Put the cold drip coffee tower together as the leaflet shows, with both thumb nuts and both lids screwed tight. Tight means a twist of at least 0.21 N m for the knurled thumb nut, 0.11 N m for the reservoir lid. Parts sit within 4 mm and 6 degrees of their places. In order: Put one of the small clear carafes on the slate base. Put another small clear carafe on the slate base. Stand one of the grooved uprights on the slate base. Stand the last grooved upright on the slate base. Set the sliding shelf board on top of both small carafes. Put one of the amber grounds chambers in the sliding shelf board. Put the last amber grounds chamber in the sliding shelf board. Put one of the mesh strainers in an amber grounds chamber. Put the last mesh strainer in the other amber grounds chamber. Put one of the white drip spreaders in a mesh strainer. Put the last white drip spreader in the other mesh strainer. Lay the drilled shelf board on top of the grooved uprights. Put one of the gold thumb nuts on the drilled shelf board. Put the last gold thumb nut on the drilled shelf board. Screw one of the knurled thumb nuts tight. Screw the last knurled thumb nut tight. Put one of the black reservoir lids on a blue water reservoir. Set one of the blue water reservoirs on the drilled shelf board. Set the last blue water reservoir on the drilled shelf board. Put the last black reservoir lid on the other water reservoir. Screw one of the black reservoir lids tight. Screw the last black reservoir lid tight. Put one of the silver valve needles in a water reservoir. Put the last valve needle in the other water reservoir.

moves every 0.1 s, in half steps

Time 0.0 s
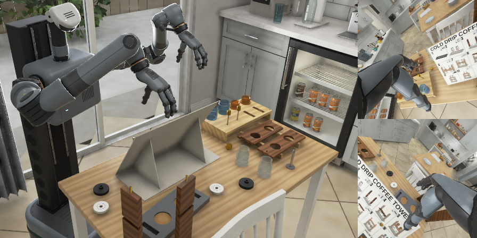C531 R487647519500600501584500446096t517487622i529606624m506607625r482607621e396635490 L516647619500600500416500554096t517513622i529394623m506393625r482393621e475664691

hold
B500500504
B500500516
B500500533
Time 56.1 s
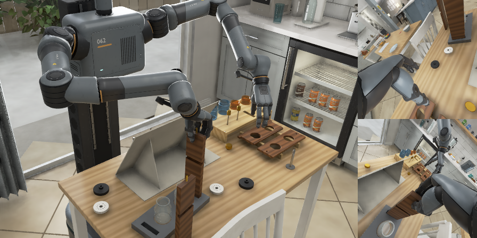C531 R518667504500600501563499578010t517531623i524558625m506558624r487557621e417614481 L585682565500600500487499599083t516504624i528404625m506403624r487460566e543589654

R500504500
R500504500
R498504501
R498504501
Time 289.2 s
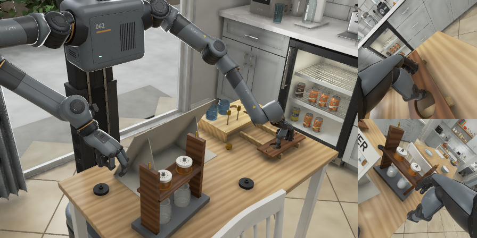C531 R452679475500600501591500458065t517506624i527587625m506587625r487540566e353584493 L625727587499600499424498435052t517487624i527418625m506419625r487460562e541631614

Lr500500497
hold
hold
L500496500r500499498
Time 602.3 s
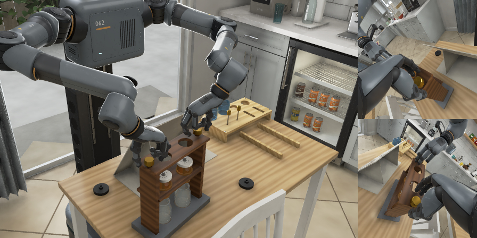C531 R482658460499600501581500558052t517512624i527581625m506581625r487540566e388586478 L520659503500600500593500537052t518488624i527420625m506419625r487460567e546603597

R501486502 L499486503
R500474500 L498476501
R500466500 L500466500
R500464500 L500464500
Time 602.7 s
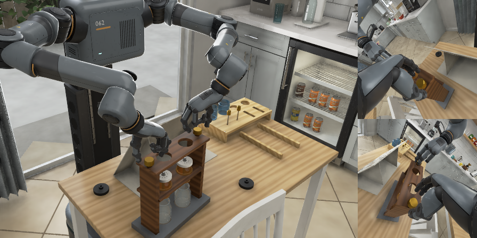C531 R483653460499600501581500558052t517512624i527581625m506581625r487540567e387584478 L520654503500600499593500537052t518488624i527420625m506419625r487460567e547601597

R500468500 L499466498
R500474500 L499474498
R500480500 L502480499
L500488500
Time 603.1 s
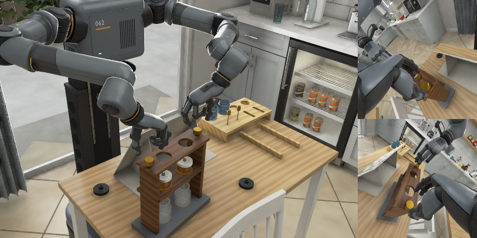C531 R483648460499600501582500558052t517512624i527581625m506581625r487540567e386582479 L520648503500600500593500537052t518488624i527420625m506419625r487460567e547599597

R500496500 L500496500
hold
R500500500
hold
Le498516501
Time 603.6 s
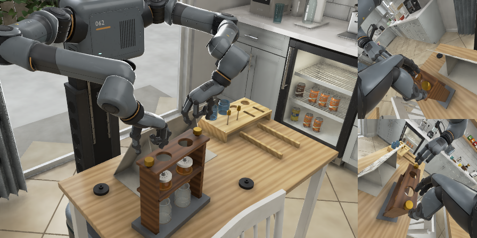C531 R483647460499600501581500558052t517512624i527581625m506581625r487540567e386582479 L520648503500600500593500537052t518488624i527420625m506419625r487460567e547599597

Le491544499
Le484564497
L500500500e479568495
Le473568490
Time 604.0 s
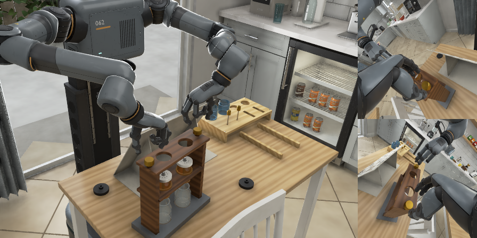C531 R483647460499600501581500558052t517512624i527581625m506581625r487540567e386582479 L520648503500600500593500537052t518488624i527419625m506419625r487460567e544610597

Le470566487
Le464564483
Le464556483
hold
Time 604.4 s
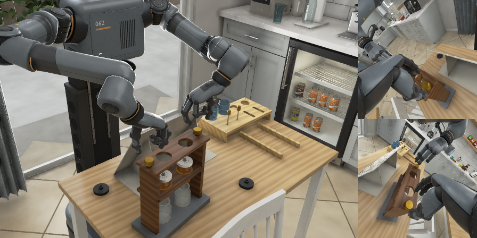C531 R483647460499600501581500558052t517512624i527581625m506581625r487540567e386582479 L520648503500600499593500537052t518488624i527419625m506419625r487460567e537624593

hold
hold
R497500499500502500500t500495500i500505500m500505500 L505498507500498500500t499505500i501494500m500495500
R493500498500506500500t500490500i501510500m500511500 L510498516500496500500t499510500i501489500m500489500
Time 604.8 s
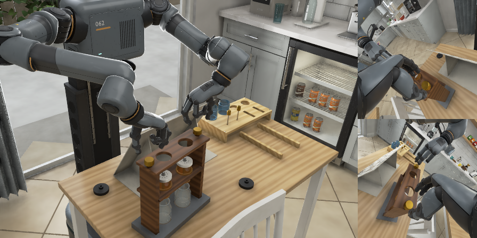C531 R482647460499600501582500558054t517511624i527582625m506582625r487540567e386582479 L520648503500600500593500538054t517489624i527418625m506418625r487460567e537624594

R489500498500512500500t500487500i501512500m500513500 L517500526500494500500t499512500i501487500m500488500
R484500497500516500500t500491500i501509500e477484506 L525500536500492500500i501492500
R481500494500520500500 L536500547500488500500m500496500e510514547
R478498493500526500500 L543500557500486500500
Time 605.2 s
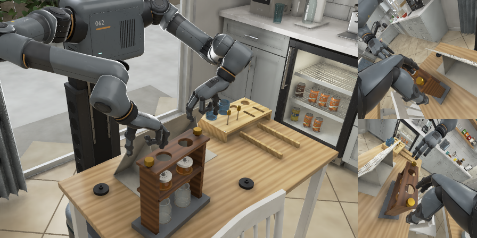C531 R479647459499600501588500548079t516499624i528594625m506594625r487540567e381580480 L526648511500600499590500544078t516501624i528406625m506406625r487460567e539626602

R475500494500530500500 L549502568500484500500
R471498491499532498500 L556500574502482499500
R470500492500532500500 L555500578502482499500
R469500490498532501500 L555500578500482500500
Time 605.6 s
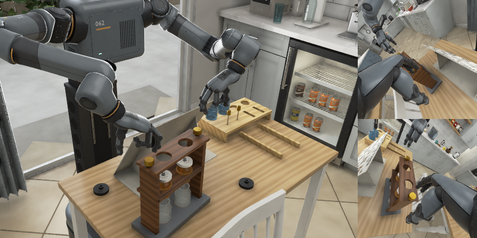C531 R473647457500600501597500526079t516499624i528594625m506595625r487540567e373577483 L537648526501600500583500555079t516501624i528406625m506406625r487460567e541629618

R469502490498532501500 L552500577501482502500
R469502490500532500500 L551500573503482501500
R469504490500532500500 L552502575502482499500
R470506492500532500500 L551506579502482499500
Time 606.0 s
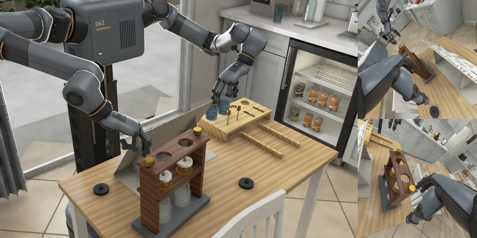C531 R467648455500600501600500502079t516499624i528594625m506595625r487540567e365575487 L549648543501600500575500566079t516501624i528406625m506406625r487460567e541629635

R471516497500532500500 L546508581502482499500
R472528506498532501500 L538510584500482500500
R473544514498532501500 L531516587500480500500
R471554521500532500500 L525524589502480499500
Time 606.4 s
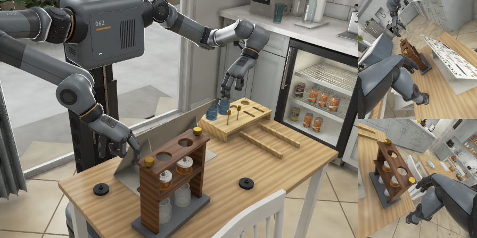C531 R461654455499600500598501478079t516499624i528594625m506595625r487540567e359574490 L557650561501600499565500576079t516501624i528406625m506406625r487460567e535628652

R471564525499532498500 L518528587503482501500
R471570527499532498500 L511528585503482501500
R474572528500532500500 L506532583502482499500
R475570530500532500500 L503536582500482500500
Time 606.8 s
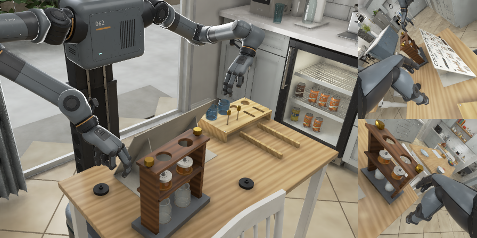C531 R455668461499600501589501455079t516499624i528594625m506595625r487540567e355579492 L560657580501600500553500585079t516501624i528406625m506406625r487460567e525629667

R475570532499532498500e495530498 L501538582500484500500
R472570535499532498500 L501540582502484499500e434514547
R469568545500532500500 L499540583502484499500
R469566556500530500500 L499538581501484502500
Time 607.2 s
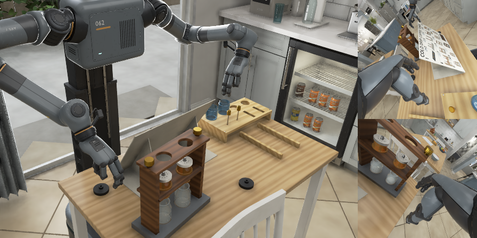C531 R448684469500600501576501435079t516499624i528594625m506595625r487540567e354587492 L560665598501600500542500591079t516501624i528406625m506406625r487460567e510632678

R471560561499524498500 L494538580501484502500
R471558569500522500500 L490542580502484499500
R472552571500520500500 L483546574502486499500
R472550571500518500500e501540502 L479552567502490499500
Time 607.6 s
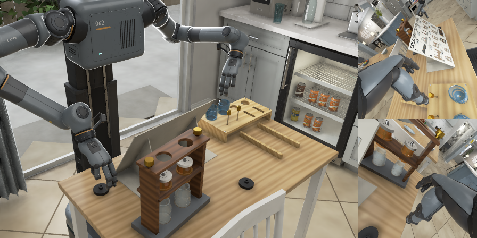C531 R442696483500600500564500423079t516499624i528594625m506595625r487540567e352596493 L558674615501600500531500595079t516501624i528406625m506406625r487460567e495633685

R472552571500516500500 L473554556500492500500
R474550571500514500500 L471550544500494500500
R476552566501512502500 L471546533502496499500
R481550555501508502500 L473540526502496499500
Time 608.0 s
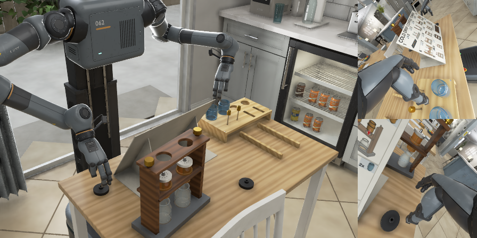C531 R437707498500600500555500416079t516499624i528594625m506595625r487540567e353607494 L552685625501600500527500596079t516501624i528406625m506406625r487460567e483633687

R487548547 L478534522
R491542539 L483528519
R494536532500500500500 L488522513
R497528527 L492514507500498500500
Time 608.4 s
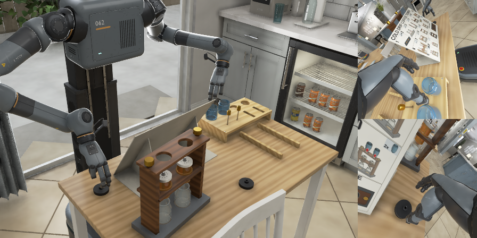C531 R434716507500600500554500416079t516499624i528594625m506595625r487540567e354616497 L548691629501600500526499597079t516501624i528406625m506406625r487460567e478633688

R496520518 L495506504
R495512510e506508500
R498506505
hold
